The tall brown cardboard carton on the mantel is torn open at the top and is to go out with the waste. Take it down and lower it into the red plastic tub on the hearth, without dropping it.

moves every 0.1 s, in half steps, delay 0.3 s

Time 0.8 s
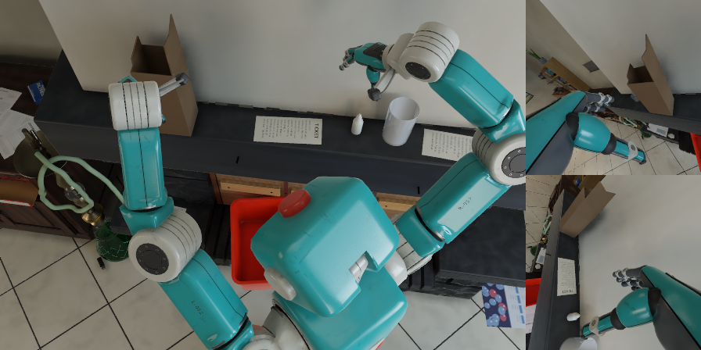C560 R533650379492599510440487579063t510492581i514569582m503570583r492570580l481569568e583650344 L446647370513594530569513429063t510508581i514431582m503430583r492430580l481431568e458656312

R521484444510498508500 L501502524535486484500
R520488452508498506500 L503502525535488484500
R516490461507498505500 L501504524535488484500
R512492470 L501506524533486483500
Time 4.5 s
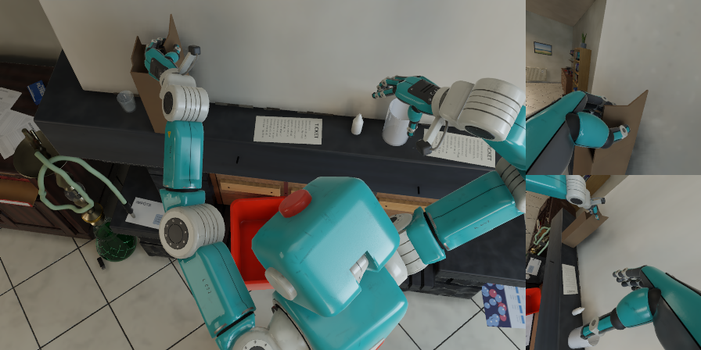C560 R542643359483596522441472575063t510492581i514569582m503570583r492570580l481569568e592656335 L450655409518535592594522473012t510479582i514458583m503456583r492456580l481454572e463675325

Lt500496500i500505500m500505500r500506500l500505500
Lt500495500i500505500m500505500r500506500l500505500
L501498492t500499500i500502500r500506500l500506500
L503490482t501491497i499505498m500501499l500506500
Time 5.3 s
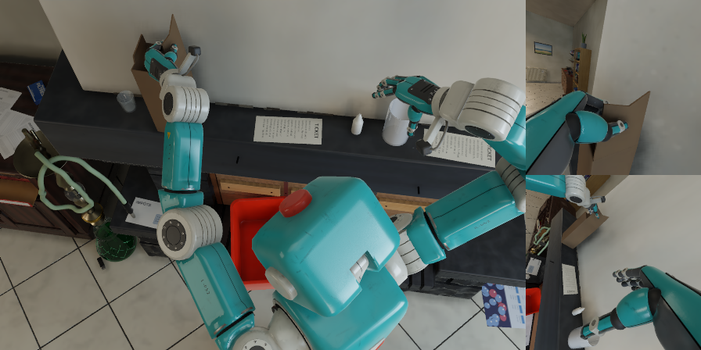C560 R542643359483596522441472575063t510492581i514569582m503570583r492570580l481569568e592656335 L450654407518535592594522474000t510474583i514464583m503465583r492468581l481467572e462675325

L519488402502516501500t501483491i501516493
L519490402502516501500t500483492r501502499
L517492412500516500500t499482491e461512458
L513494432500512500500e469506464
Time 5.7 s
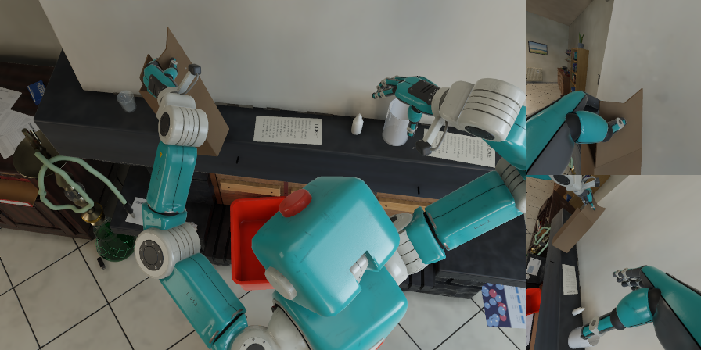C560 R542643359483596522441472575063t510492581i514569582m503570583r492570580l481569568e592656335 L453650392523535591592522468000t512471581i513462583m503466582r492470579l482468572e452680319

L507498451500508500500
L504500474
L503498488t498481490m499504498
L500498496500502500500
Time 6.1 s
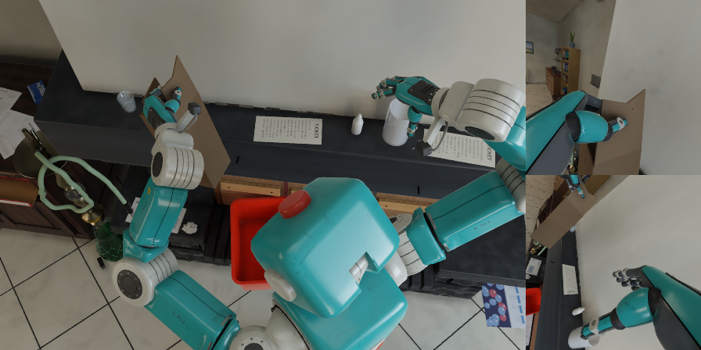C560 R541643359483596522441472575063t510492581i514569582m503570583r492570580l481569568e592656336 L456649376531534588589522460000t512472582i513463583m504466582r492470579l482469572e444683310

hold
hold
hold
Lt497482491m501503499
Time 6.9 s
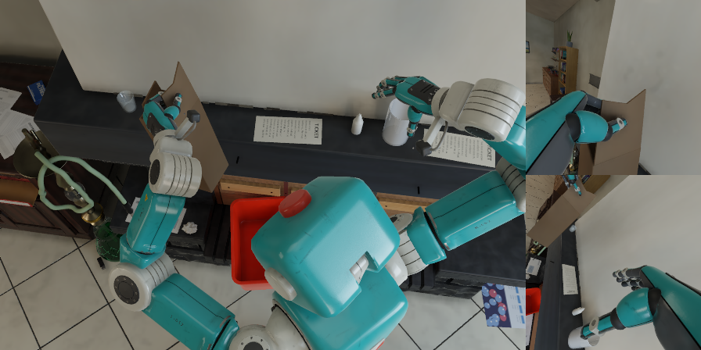C560 R542643359483596522441472575063t510492581i514569582m503570583r492570580l481569568e592655336 L457649374533535588588522458000t511472582i513463583m502466582r492470580l482469572e443684308

hold
R500500494 L500500496
R500506494e500508500 L500506496e502510505
R500514494e499516497 L500514496e505522509
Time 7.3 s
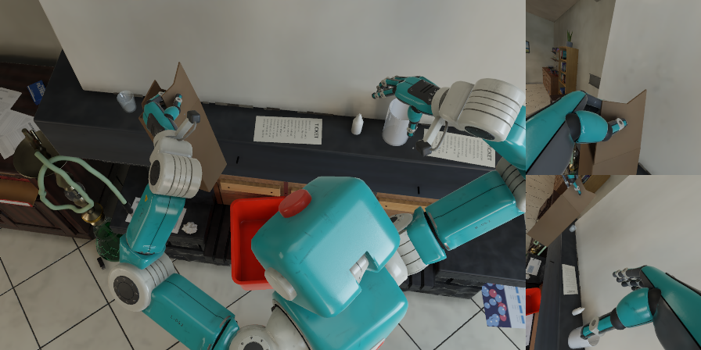C560 R542643359483596522441472575063t510492581i514569582m503570583r492570580l481569568e592655336 L457649373533535588588522458000t511472582i513463583m502466582r492469580l482469572e442683308

R500522496e499524497 L500522496t496481490r500503498e506530511
R500528496e500530500 L499528497e506536511
R502536496e500536500 L499536497501500498500e506544511
R502544496e502544501 L502542496e505550509
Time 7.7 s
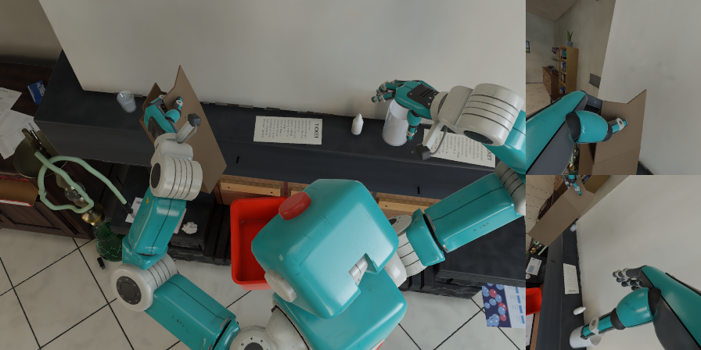C560 R542646358483596522441472575063t510492581i514569582m503570583r492570580l481569568e592657335 L457651373533535588588522458000t511472582i513463583m502466582r492469580l482469572e443686309

R500550496e503548503 L502550496500500500500e503554508
R500548496e501546503 L500546496e503552508
R500544496e499544502 L500544496e503550508
R500544496e499544502 L500544496e503550508
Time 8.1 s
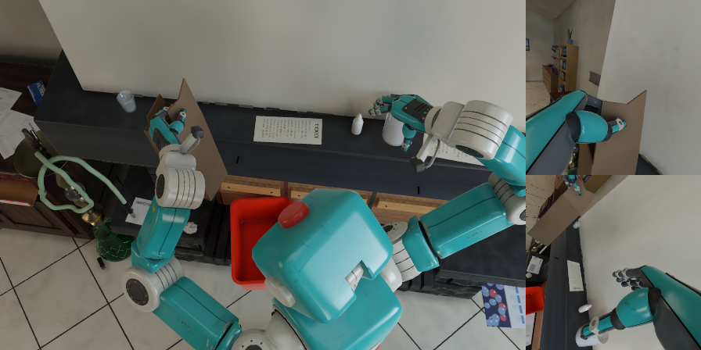C560 R542655359483596522441472575063t510492581i514569582m503570583r492570580l481569568e593665335 L457660373533535588588521458000t510472582i513463583m502466582r491470580l482469572e444695311

R500542496e499542502 L500542496e502548505
R499538497e497540501 L500538496e502544505
R499540497e497540501 L500540496e502544505
R500542496e499542502 L500542496e502546505
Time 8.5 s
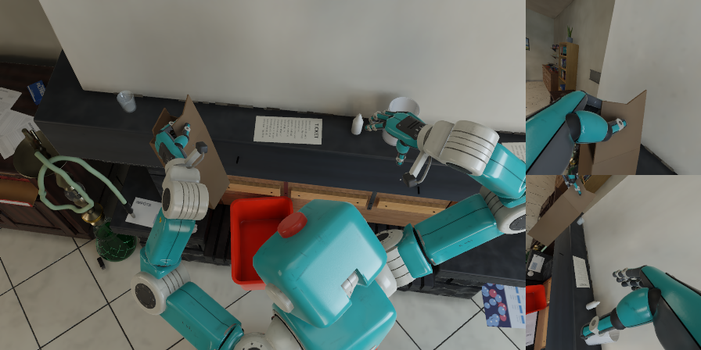C560 R542665359483596522441472575063t510492581i514569582m503570583r492570580l481569568e593675336 L457670373533535588588522458000t510472582i513463583m502466582r491470580l482469572e444706312

R500540496e499542502 L500540496e501544507
R500538496e497540501 L502538496e503542508
R500540496e499542502 L502540496t496482490i499516492e503546508
R500540496e499542502 L499540497e502546505
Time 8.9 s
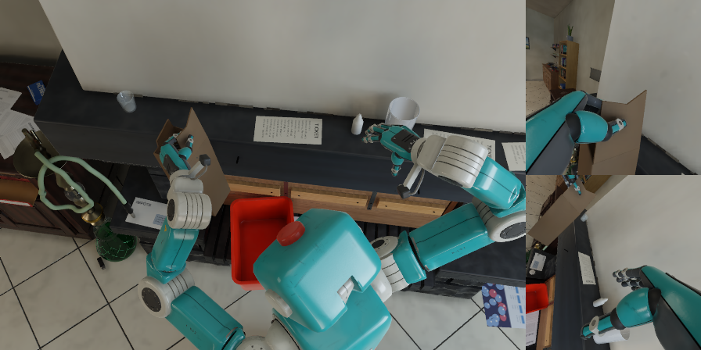C560 R542674359483596522441472575063t510492581i514569582m503570583r492570580l481569568e593684336 L456679373533535588588522458000t510472582i513463583m502466582r491470580l482469572e445716313

R499540497e497540501 L499540497e502544505
R499538497e497540501 L500538496i498514493m501503499e502542505
R500540496e498542504 L500540496e502544505
R500540496e498542504 L500540496i498512494m500502499r502504498e502544505
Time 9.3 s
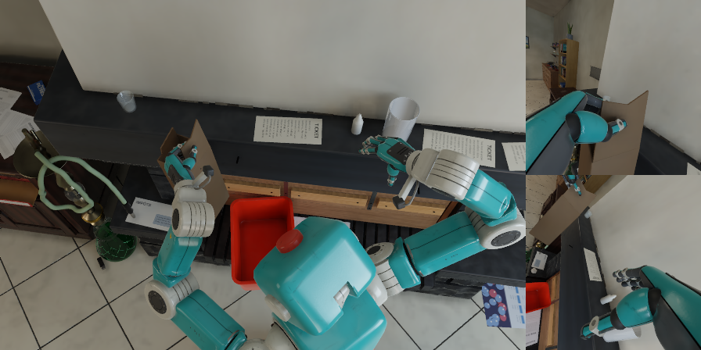C560 R542682359483596522441472575063t510492581i514569582m503570583r492570580l481569568e593693336 L457688374533535588588522458000t510473582i515464583m502466582r491469580l482469572e445725315

R502538496e497540501 L500540496e501542507
R502540496e497542501 L500540496e501544507
R500542496e498544504 L500542496i499514494e501546507
R499542497e498542504 L499542497e501546507
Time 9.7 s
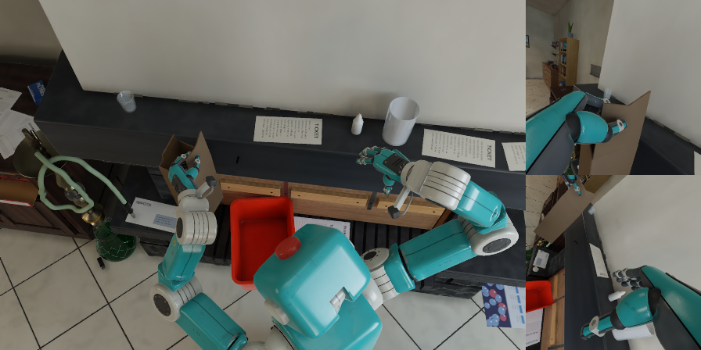C560 R542691359483596522441472575063t510492581i514569582m503570583r492570580l481569568e592702336 L457697374533535588588522458000t510473582i514464583m503466583r492468580l482469572e445735316

R499538497e497540503 L499538497t497482491i499515493m501503499e501542507
R500540496e497542503 L502540496e501544507
R500544496e498544504 L502542496e503546508
R500540496e497542501 L500540496i498513494m500502499e503544508
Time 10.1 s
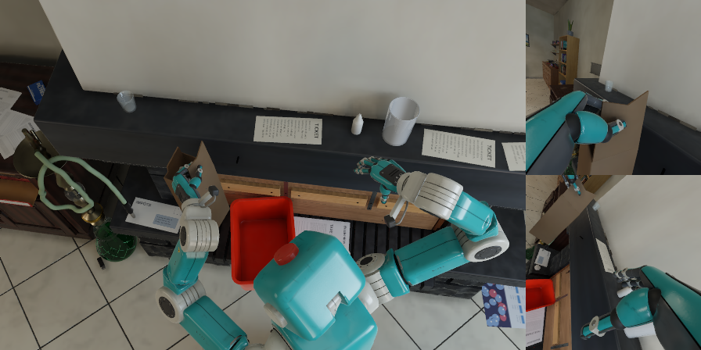C560 R542700359483596522441472575063t510492581i514569582m503570583r492570580l481569568e592711336 L456706374533535588588522458000t509473582i513464583m502466583r493469580l482469572e446744317

R500540496e497542503 L500540496e501544507
R500542496e498544504 L500542496e503546508
R500540496e497542503 L500540496e503544510
R500538496e496540500 L500536496t498481491i499514493e503542510
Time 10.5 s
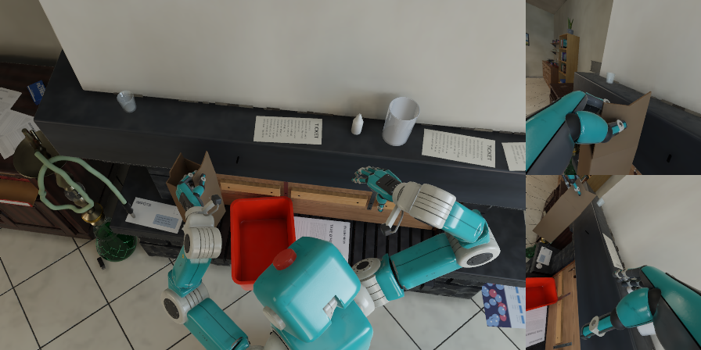C560 R542709359483596522441472575063t510492581i514569582m503570583r492570580l481569568e592721337 L457715374533535588588522458000t509473582i514464583m503466583r493468580l482469572e446754319

R500532496e494538500 L500532496e504538510
R502526496e494530500 L500526496e504532510
R502518496e496522500 L502518496e505524509
R500510496e500512500 L502510496e506516507
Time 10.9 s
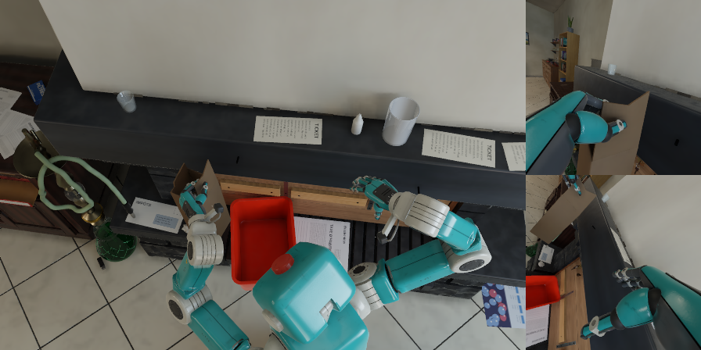C560 R542718359483596522441472575063t510492581i514569582m503570583r492570580l481569568e591730337 L457723373533535588588522458000t510473582i514464583m503466583r493469580l482469572e446763321

Le505508504
L500500496
hold
hold
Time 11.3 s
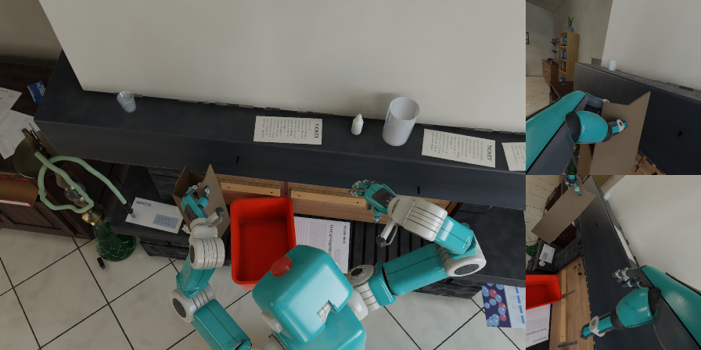C560 R542721358483596522441472575063t510492581i514569582m503570583r492570580l481569568e590735336 L457726373533535588588522458000t510473582i514464583m503466583r493469580l482469572e447768323

L499530497502504501500e485528483
L499562497502508501500e479558472
L499588497502512501500e488582465
L502604501502516501500
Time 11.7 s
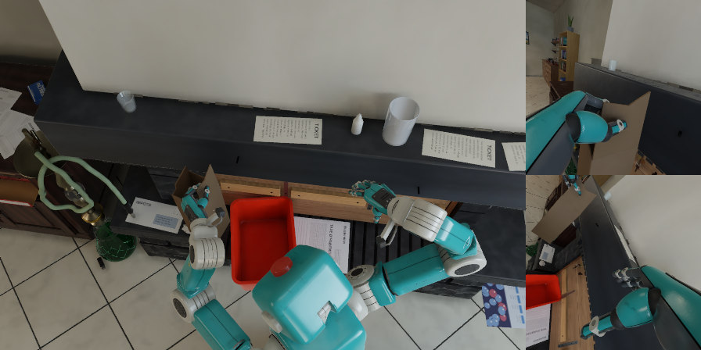C560 R542721358483596522441472575063t510492581i514569582m503570583r492570580l481569568e590735336 L457727373534535588588522458000t510473582i514464583m503466583r493469580l482469572e448768323

L504610502502516501500
L504612502502516501500
L506612502502516501500t499480490r500504497
L508614506500516500500
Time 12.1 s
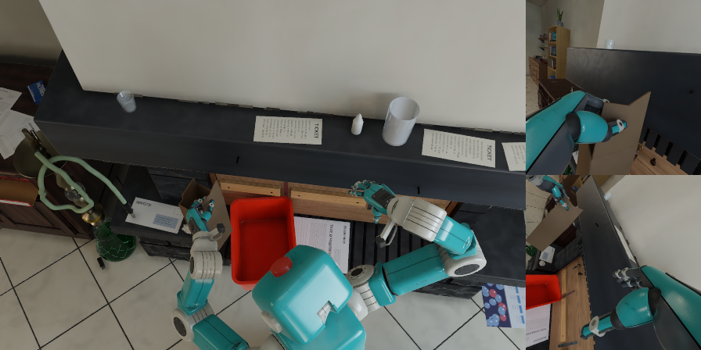C560 R542721358483596522441472575063t510492581i514569582m503570583r492570580l481569568e590735336 L457747374542534584583523450000t509473582i514465583m503466583r493469580l482469572e445784316

L513612510500516500500
L514610512502516501500
L519608517502516501500
L524608521502516501500
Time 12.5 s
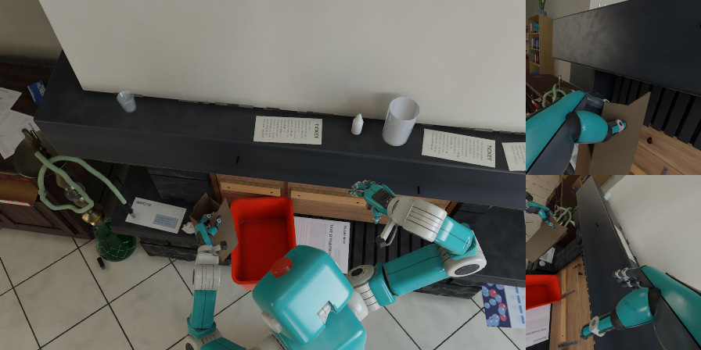C560 R542721358483596522441472575063t510492581i514569582m503570583r492570580l481569568e590735336 L459771375551533579577524440000t509473582i514464583m503466583r492469579l482469572e450803303

L530604527502516501500
L535598536502516501500t500481490r501503499
L546590547502516501500
L555580555502516501500
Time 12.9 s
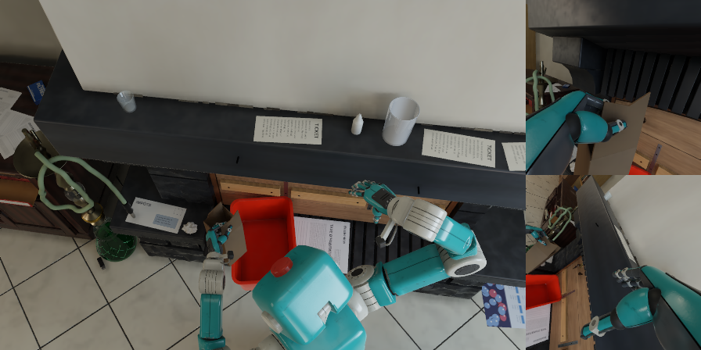C560 R542721358483596522441472575063t510492581i514569582m503570583r492570580l481569568e590735336 L464795380560532573569525432000t509473582i514464583m503466583r492469579l482469572e456811294

L561560562503516499500
L559540563502514501500
L548522552502510501500
L535508536502506501500
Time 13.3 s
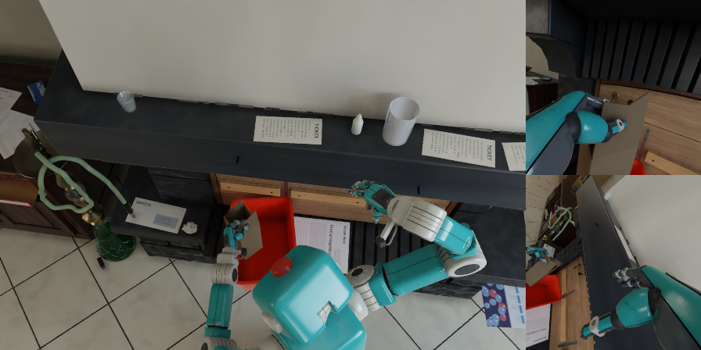C560 R542721358483596522441472575063t510492581i514569582m503570583r492570580l481569568e590735336 L475813391569531565560526424000t510473582i514464583m503466583r492469580l482469572e458810299

L519500517
Lt500482491r501504497
hold
hold
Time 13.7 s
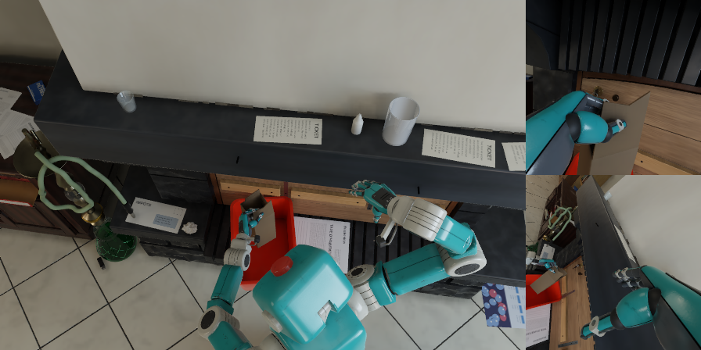C560 R542721359483596522441472575063t510492581i514569582m503570583r492570580l481569568e590735336 L484818401573531561555527421000t510473582i514464583m503466583r492469580l482469572e459802314

hold
R501506498e499508502 L500504494m500501500r500502499e499510497
R499516497e498518504 L501514492e499524497
R499528497e497530503 L500526494e499536497
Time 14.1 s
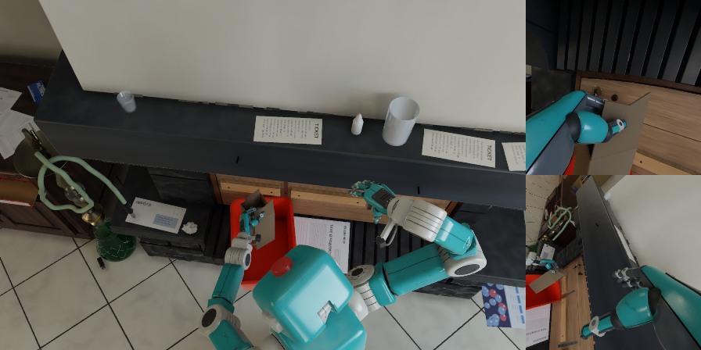C560 R542721358483596522441472575063t510492581i514569582m503570583r492570580l481569568e590735336 L484818401573531561555527421000t510473582i514464583m503466583r492469579l482469572e459801315

R499538497e498540504 L500538496e500544500
R499548497e500548506 L499548497i498515493m500502499r501503498e498544504
R499554497e501552509 L501552498e498542506
R499548497e500548506 L502546496e498546504
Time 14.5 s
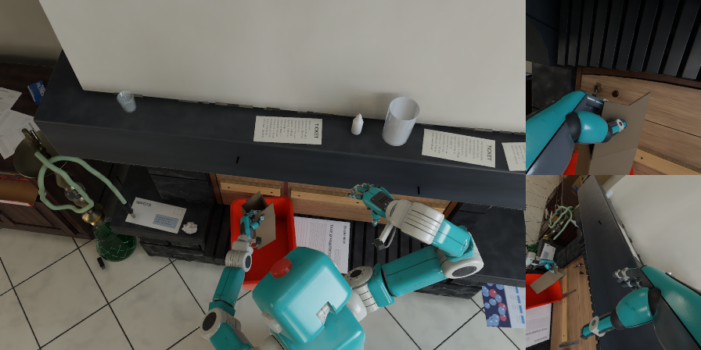C560 R542726359483596522441472575063t510492581i514569582m503570583r492570580l481569568e590738336 L484823401573531561555527421000t510473582i514464583m503466583r491468579l482469572e459806314

R499542497e496542505 L502540496e500548500
R500540496e496542505 L500540496e500548500
R500540496e498542506 L500540496e499548502
R499538497e496540505 L500536496500500500500e500548500
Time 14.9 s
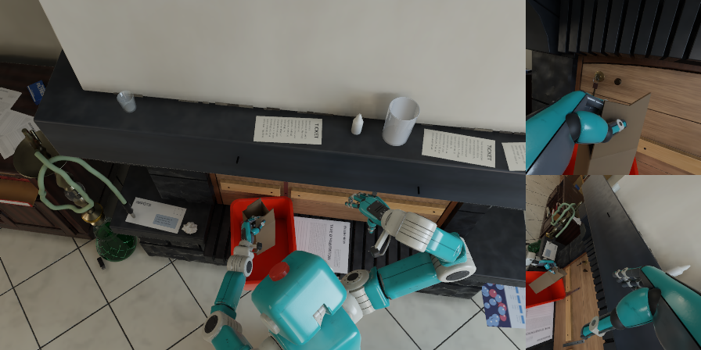C560 R541737359483596522441472575063t510492581i514569582m503570583r492570580l481569568e590749338 L484834401573531561555527421000t510473582i514464583m502466583r492468579l482469572e459816315

R499540497e496542505 L502538496e499546502
R499542497e497542507 L501540498e499546502
R501540498e495544507 L501538498e499548502
R502538496e496542505 L502538496e500550500
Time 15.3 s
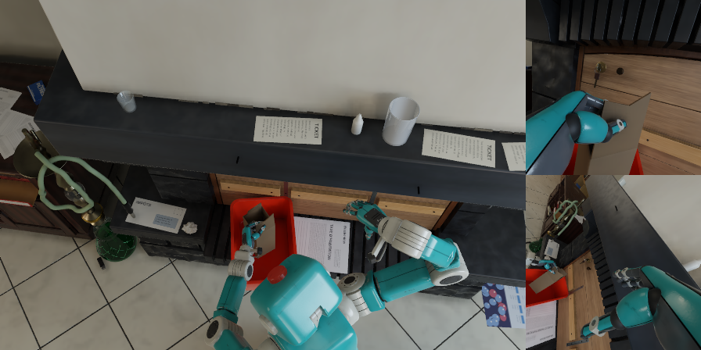C560 R541746359483596522441472575063t510492581i514569582m503570583r492570580l481569568e590758338 L484843401573531561555527421000t510473582i515464583m502466583r492468579l482469572e459827314

R500538496e496540505 L502536496e500548500
R500538496e496540505 L500536496500500500500e500546500
R500540496e496542505 L500538496e499546502
R500538496e496542505 L501536498e500548500
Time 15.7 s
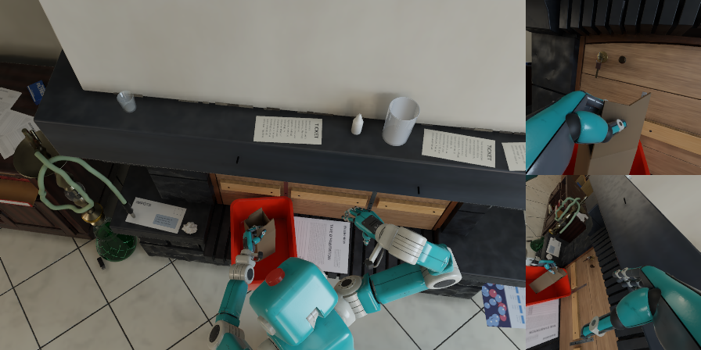C560 R541755359483596522441472575063t510492581i514569582m503570583r492570580l481569568e589768339 L484852401573531561555527421000t510473582i515464583m502466583r492468579l482469572e459838314

R500536496e494540504 L501534498t500482492i498515492m501503499r501502499e502550501
R502530496e491536501 L502528496e505552498
R502520494e494526500 L502516496e505540498
L499504497502500501500e504516502
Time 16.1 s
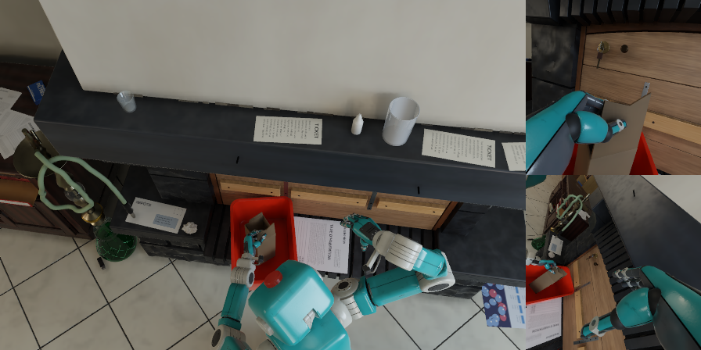C560 R541763359483596522441472575063t510492581i514569582m503570583r492570580l481569568e589777340 L484860401573531561555527421000t510473582i515464583m502466583r492468579l482469572e459848313

Le501500503
L502498496
hold
hold
